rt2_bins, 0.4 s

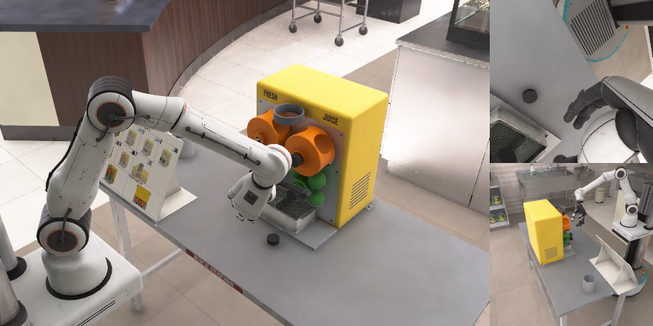R 590 -178 205, 73 46 -50, -64 22 -73, 57, tips 21 28 176, 34 106 178, 9 106 178, -14 57 94, -30 55 84. Base. Camera -298 -970 1135, 60 58 -56, 69 -72 -1

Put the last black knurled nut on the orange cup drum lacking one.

0 128 122 114 64 135 183 148 128 128 128 128 128 128 128 128 128 128 128 128 128 128 128 128 128 128
